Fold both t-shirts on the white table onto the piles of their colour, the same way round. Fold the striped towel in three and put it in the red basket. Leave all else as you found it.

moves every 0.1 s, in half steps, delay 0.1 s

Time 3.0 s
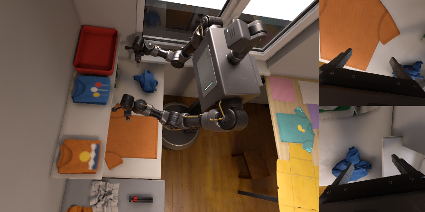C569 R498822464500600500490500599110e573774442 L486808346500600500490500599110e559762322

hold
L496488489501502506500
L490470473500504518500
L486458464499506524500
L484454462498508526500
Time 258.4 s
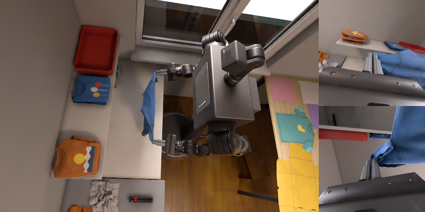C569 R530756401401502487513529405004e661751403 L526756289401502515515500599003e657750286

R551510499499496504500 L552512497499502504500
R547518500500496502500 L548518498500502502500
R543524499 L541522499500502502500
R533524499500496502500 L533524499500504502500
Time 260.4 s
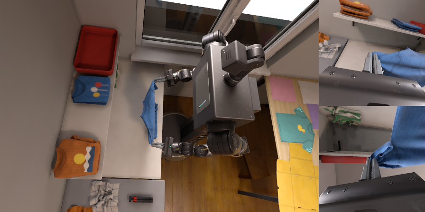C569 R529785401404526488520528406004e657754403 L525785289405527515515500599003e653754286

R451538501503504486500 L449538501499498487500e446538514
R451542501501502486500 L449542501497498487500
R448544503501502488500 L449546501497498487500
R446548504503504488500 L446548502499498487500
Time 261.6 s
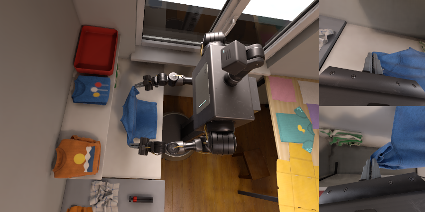C569 R495815402414550494522525406004e619774399 L491814290414551510511499599003e614774290

R458534503502502492500 L461534501499500494500
R461532501500502492500 L461534499500498492500
R465530502500502492500 L465532500498498491500
R469528503502502492500 L469526501497500493500
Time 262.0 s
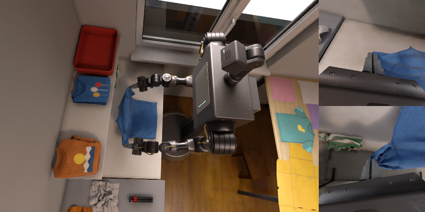C569 R486822402417555495522524405004e607776399 L482822291417555509511500599003e603776290

R475522503501500494500 L475520501499500494500
R485512501501500496500 L486512499
L496504499
hold
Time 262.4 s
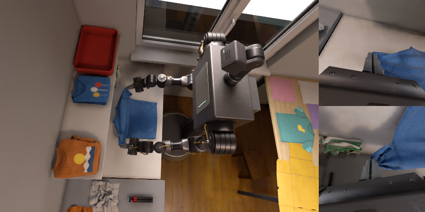C569 R480827403419559495523524406004e600777399 L476827291420559509511500599003e596776290

hold
hold
hold
hold
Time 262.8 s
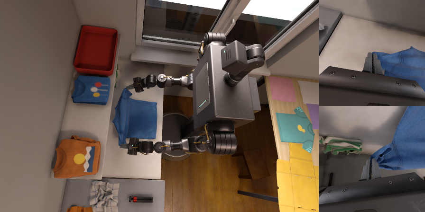C569 R481827403419559495523524406004e600777399 L476827291420559509510500599003e596776290

L500500500
hold
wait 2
R485512503499502494500 L485512503499500494500
R470526504501502488500 L470524504499500487500
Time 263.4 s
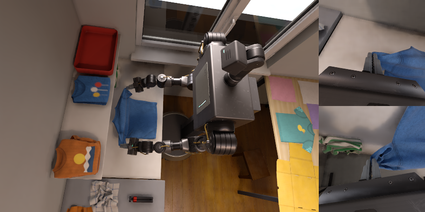C569 R480827403419559495523524406004e600777399 L476827291420559509510500599003e596776290

R460536505501502486500 L460536505497500485500
R456540506501502486500 L456540506497500485500
R457538507501502486500 L458538505497500485500
R464536506501502486500 L464536504499500485500
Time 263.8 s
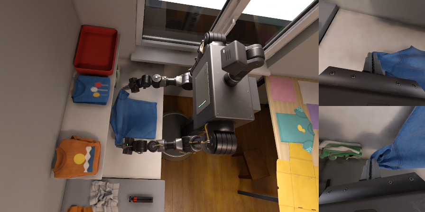C569 R473834403425566496524522405004e589776400 L468834292425566508511500599003e584776290

R470538508501502486500 L469538503499500485500
R474538506501502486500e442488493 L472538504499500485500
R478536505501502486500 L477536503497500485500
R484532500501502486500 L485532501497500487500
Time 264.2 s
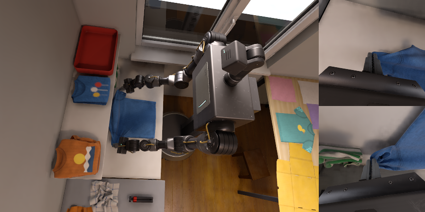C569 R466842405432573498525520405004e575774400 L461842294433574508511500599003e571774289

R492526500501502488500 L494524501498500489500
R498520500501500488500 L500518500499500494500
R502516500500500490500 L504512501499500496500
R500512498500500492500 L502510500499500496500
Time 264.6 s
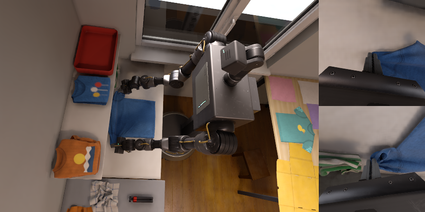C569 R463849405439579498526518405004e567772400 L459848294439579507511500599003e564773289

R500508498
R500502500500500498500
hold
hold
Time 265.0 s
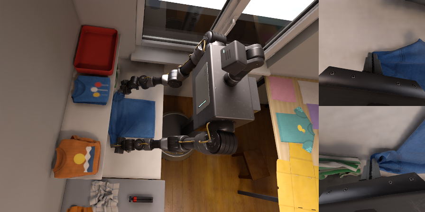C569 R463850405442582498527517405004e565771400 L459849294440580506511500599003e562772289

hold
hold
hold
hold
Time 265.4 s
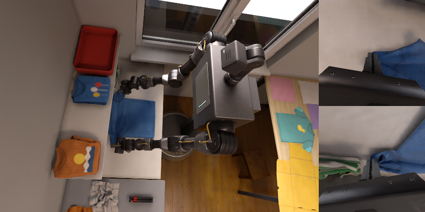C569 R463850405442582498527517405004e565771400 L459849294440580506511500599003e562772289

R500500500
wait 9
L500500498500500500531
hold
hold
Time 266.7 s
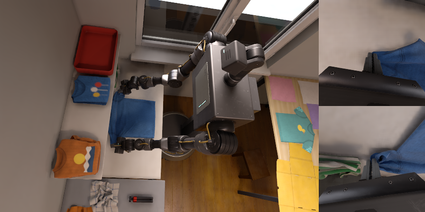C569 R463850405442582498527517405004e565771400 L459849294440580507511500599003e562772289

hold
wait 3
R500500500
hold
L502488500
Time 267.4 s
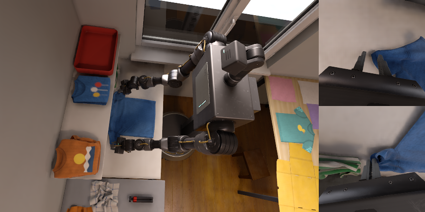C569 R463850405442582499527517405004e565771400 L459849294440580506511500599034e562772289

L504468501
L506456499
L506452499
L515460505500504500500
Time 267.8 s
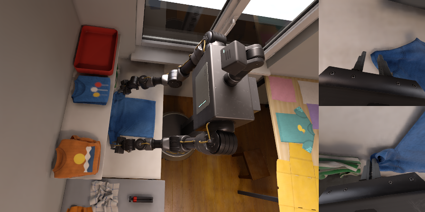C569 R463850405442582499527517405004e565771400 L460844294440580506511500599034e566773289

L523468515500514498500
L536476533500520498500e537508510
L548476550498520498500
L563480567498520498500
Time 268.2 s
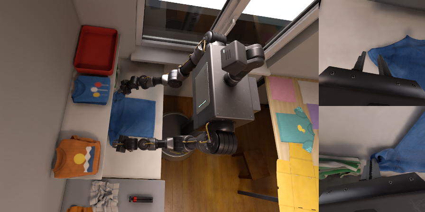C569 R463850405442582499527517405004e565772400 L465836297442581511519500598034e573775290

L571482577500520500500
L574484580500520500500
L575486585500522498500
L571490584500522498500e551502493
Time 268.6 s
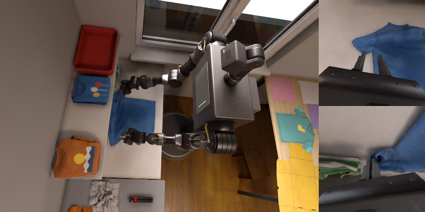C569 R463850405442582498527517405004e565772400 L480832313445581519533501594034e586776295

L568496581500520498500e544502487
L565500576498520498500
L557502572500520498500
L556506572500520500500
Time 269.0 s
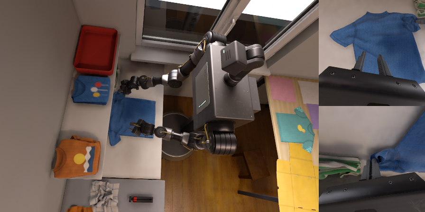C569 R463850405442582499526517405004e565772400 L494831330450582527547500588034e596776294

L554508572500518500500
L554510572500518500500e513498497
L555514576500518500500e507500489
L555518574500520498500
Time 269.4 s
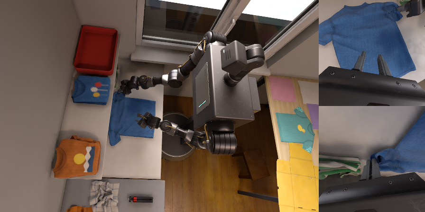C569 R463850405442582498527517405004e565772400 L506832346454582533559500581034e601775295

L553518573500518498500
L553518575500518500500e500498508
L552518571500520500500e488502497
L549518566500520500500e487502503
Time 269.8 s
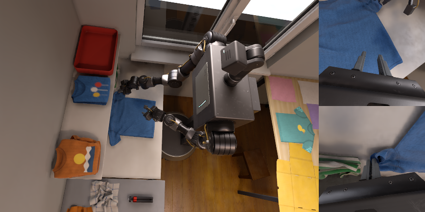C569 R463850405442582499526517405004e565771400 L518836362459583539570500572034e602775296

L545518565500518498500e481502504
L541516563500518498500e478500507
L539516554500520500500e480500508
L536512551500520500500e476500505
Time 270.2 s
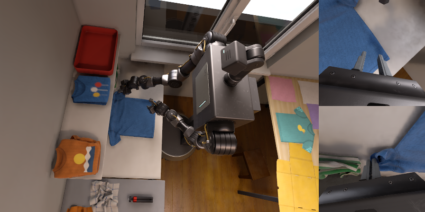C569 R463850405442582499526517405004e565772400 L528840376466583544579500561034e598775297

L533512544500518498500e474500504
L522508528500514498500
L511504513
L503500503500502500500
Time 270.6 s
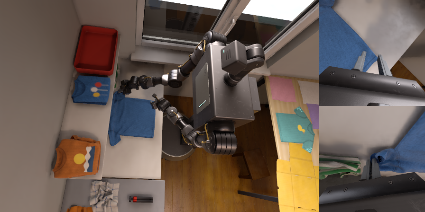C569 R463850405442582499527517405004e565771400 L535843385472583548586500551034e594775298

hold
hold
L498500500e490502492
Le472504479
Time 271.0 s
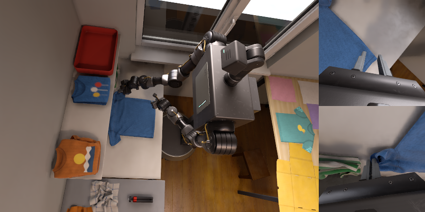C569 R463850405442582498527517405004e565771400 L535843385472583548587500550034e594775298

Le459504472
Le455504471
L502506500e463502481
L503516507
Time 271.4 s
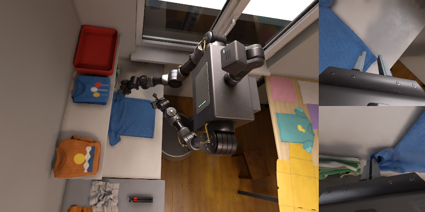C569 R463850405442582499526517405004e565772400 L535843385472583548587500550034e586776293

L502528511
L503534513
L504534511e484496517
L502528511
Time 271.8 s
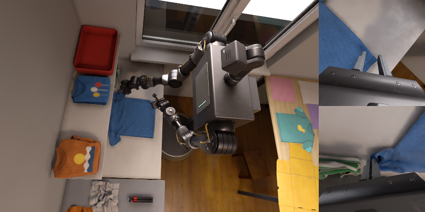C569 R463850405442582499526517405004e565772400 L535849387472583548587500550034e583775295

L501520506
hold
hold
hold
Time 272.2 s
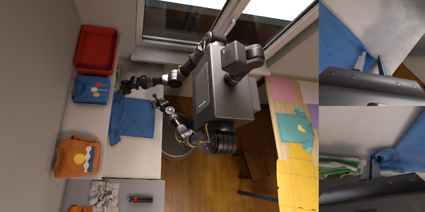C569 R463850405442582499527517405004e565772400 L535853389472583548587500550034e581775298

hold
L497502497500500500490
L493502496500500500490
L495502497500500500490
hold
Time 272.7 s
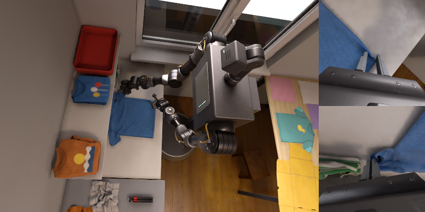C569 R463850405442582499527517405004e565772400 L535853388472583548587500550024e581775298

hold
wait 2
L496502499500500500490
L495502497
L495502497500500500497
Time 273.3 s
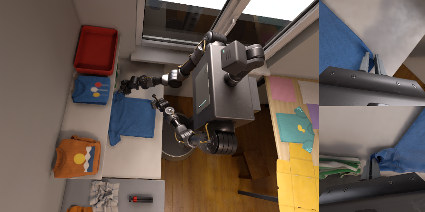C569 R463850405442582499526517405004e565772400 L534853388472583548587500550013e580775298

hold
hold
hold
L497502497498500500495
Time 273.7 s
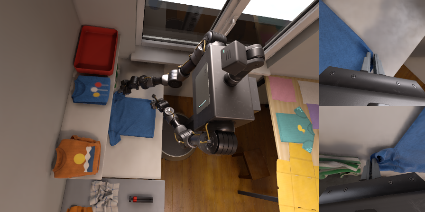C569 R463850405442582499526517405004e565772400 L534853388472583549587500550010e580775297

L493502496498500500495
hold
hold
hold
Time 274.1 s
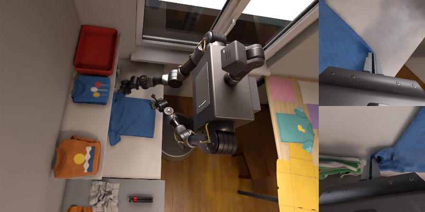C569 R463850405442582499526517405004e565772400 L533853387472583548587500550003e580775298

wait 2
R499484496499500504500 L498488498502500500500
R500468492500500508500 L499478496
R501462486500498510500 L500474492502498500500
R501464478502494511500 L500476490503498503500
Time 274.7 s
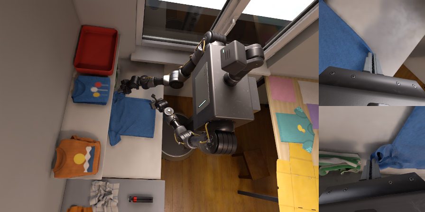C569 R463846404440580498526518405004e567772399 L533850387472583549587500550003e580775296

R498466471502492511500 L499480487
R498468463502490511500 L499484485
R498472456501486513500e522504495 L498484483504498501500
R498476452502484511500e519504498 L498486481
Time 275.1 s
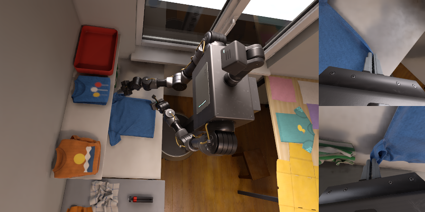C569 R463839397434575495531521407004e573773396 L533845384470581550586500551003e582776291

R499478449502484511500e514502493 L499488477503498503500
R499480442502482509500e510500492 L499488477
R499488440503482507500e504500501 L500494473502500502500
R497492440503482503500e496500501 L499496475504500501500
